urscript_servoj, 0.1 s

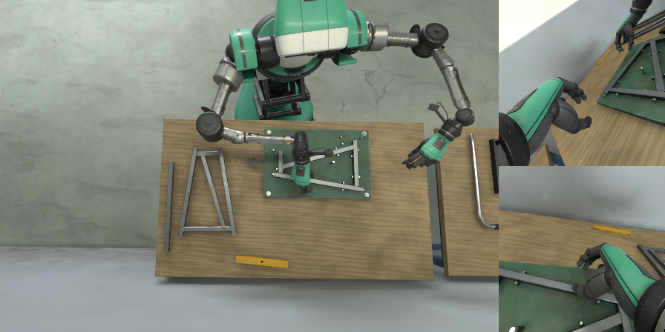R joints 106 37 -87 111 48 -79 114, 597 -25 103, 25 40 -88, 88 -47 3, 36, tips 15 21 124, 24 72 125, 6 72 125, -10 40 63, -22 40 57. L joints 113 81 -88 86 138 -58 -56, 584 357 169, 27 -33 -91, -58 70 -42, 36, tips 15 -21 124, 23 -72 126, 6 -73 126, -10 -41 66, -21 -40 59. Torso joints 149. Base. Camera 618 -287 1200, -12 3 -99, 19 98 0
servoj([1.8505, 0.6411, -1.5106, 1.9347, 0.8360, -1.3821, 1.9948]) # right
rq_move(160) # right
set_thumb([0.015, 0.021, 0.124]) # right
set_index([0.024, 0.072, 0.125]) # right
set_middle([0.006, 0.072, 0.125]) # right
set_ring([-0.010, 0.040, 0.063]) # right
set_little([-0.022, 0.040, 0.057]) # right
servoj([1.9656, 1.4054, -1.5394, 1.4995, 2.4134, -1.0068, -0.9712]) # left
rq_move(158) # left
set_thumb([0.015, -0.021, 0.124]) # left
set_index([0.023, -0.072, 0.126]) # left
set_middle([0.006, -0.073, 0.126]) # left
set_ring([-0.010, -0.041, 0.066]) # left
set_little([-0.021, -0.040, 0.059]) # left
set_torso([0.149])
set_base([0.000, 0.000, 0.0000])

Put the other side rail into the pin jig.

servoj([1.8588, 0.7694, -1.5055, 2.0100, 0.8429, -1.4428, 2.0323]) # right
rq_move(159) # right
set_ring([-0.010, 0.040, 0.065]) # right
set_little([-0.022, 0.040, 0.058]) # right
servoj([1.9632, 1.4048, -1.5409, 1.4985, 2.4145, -1.0054, -0.9738]) # left
rq_move(159) # left
set_little([-0.021, -0.039, 0.058]) # left
set_base([0.000, 0.000, 0.0003])
